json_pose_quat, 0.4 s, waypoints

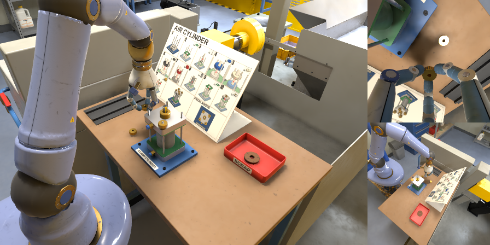R 466 196 97, 0 0 -100, -4 100 0, 21, tips 0 -18 146, 17 10 146, -16 9 146. Base. Camera 1 -407 646, 57 52 -64, 69 -72 3
{"arm": {"position": [0.466, 0.196, 0.097], "rotation": [0.001, -0.021, 1.000, 0.002], "gripper": 0.021, "thumb": [0.000, -0.018, 0.146], "index": [0.017, 0.010, 0.146], "middle": [-0.016, 0.009, 0.146]}, "base": [0.000, 0.000, 0.000]}

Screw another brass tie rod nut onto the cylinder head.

{"arm": {"position": [0.467, 0.195, 0.160], "rotation": [-0.002, -0.067, 0.998, -0.001], "gripper": 0.007, "thumb": [0.000, -0.012, 0.143], "index": [0.008, 0.006, 0.142], "middle": [-0.007, 0.005, 0.143]}}
